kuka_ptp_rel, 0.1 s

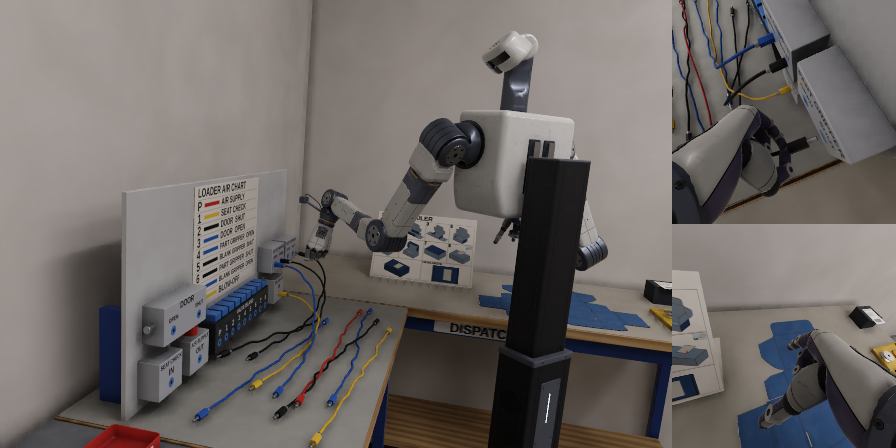R joints -16 23 18 130 -5 -93 83, 391 -460 228, 36 4 -93, 10 -99 0, 72, tips 15 -12 123, 15 105 124, 6 43 74, -10 40 66, -22 39 60. L joints 32 0 -4 72 -17 -102 143, 626 271 150, 52 -7 -85, 63 -64 44, 0, tips 18 -36 107, 19 -50 108, 6 -45 62, -10 -44 56, -22 -42 51. Torso joints 937. Base. Camera -927 1199 574, 82 -55 -16, -54 -84 7

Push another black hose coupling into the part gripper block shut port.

R: GRIP(71.6)
